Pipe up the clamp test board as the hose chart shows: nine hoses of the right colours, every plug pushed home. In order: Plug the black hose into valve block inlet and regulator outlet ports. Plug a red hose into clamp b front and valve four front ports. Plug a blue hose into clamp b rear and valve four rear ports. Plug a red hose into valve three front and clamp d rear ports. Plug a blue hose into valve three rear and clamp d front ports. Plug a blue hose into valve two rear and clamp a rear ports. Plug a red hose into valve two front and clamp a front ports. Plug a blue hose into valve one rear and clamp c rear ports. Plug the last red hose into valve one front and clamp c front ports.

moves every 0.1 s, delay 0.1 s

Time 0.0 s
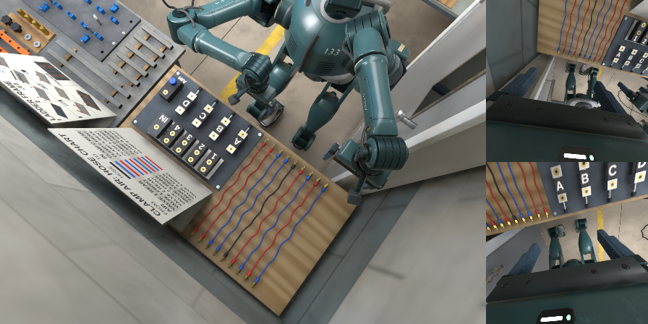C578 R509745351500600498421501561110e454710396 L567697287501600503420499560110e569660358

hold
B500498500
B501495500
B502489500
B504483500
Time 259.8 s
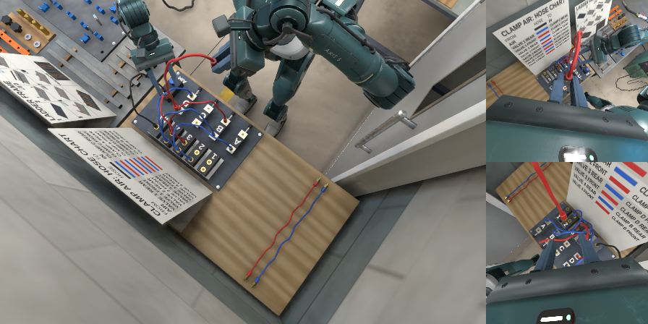C578 R443723350525578443408501461043e396693448 L486656334441581496494501600014e577657327

hold
hold
hold
hold
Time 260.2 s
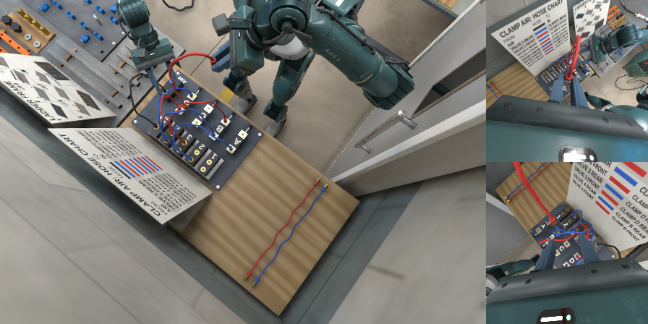C578 R443723350525578443408501461043e396693448 L485656334441580496495501600014e577657327

hold
hold
hold
hold
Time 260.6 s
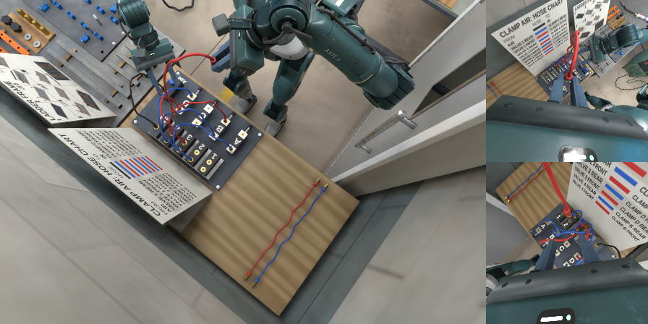C578 R443723350525578443408501461043e396693448 L485656334441580496495501600014e577657327

hold
hold
hold
hold
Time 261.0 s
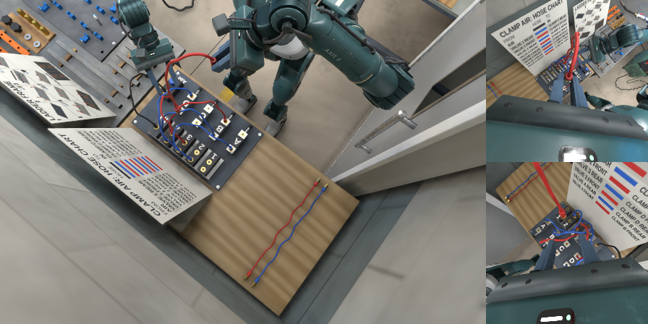C578 R443723350525578443408501461043e396693448 L485656334441580496495501600014e577657327

hold
hold
hold
hold
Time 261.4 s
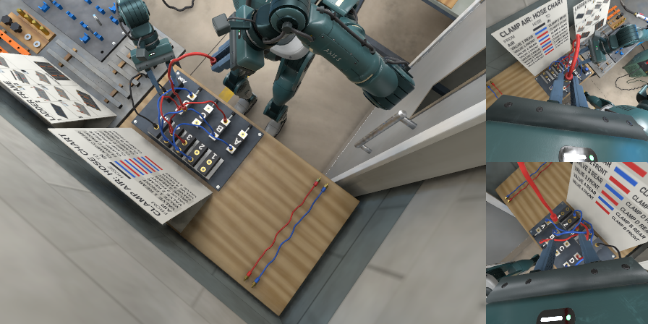C578 R443723350525578443408501461043e396693448 L485656334441580496495501600014e577657327

hold
hold
hold
hold
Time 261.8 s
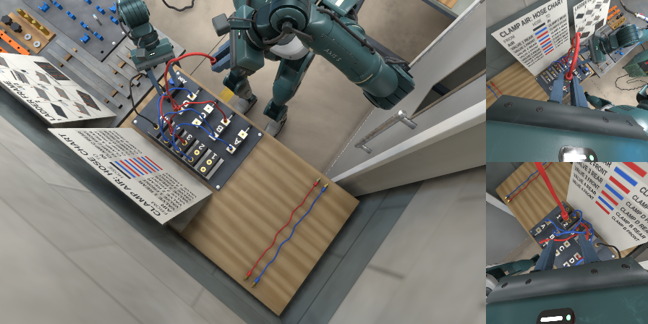C578 R443723350525578443408501461043e396693448 L485656334441580496495501600014e577657327

hold
hold
hold
hold
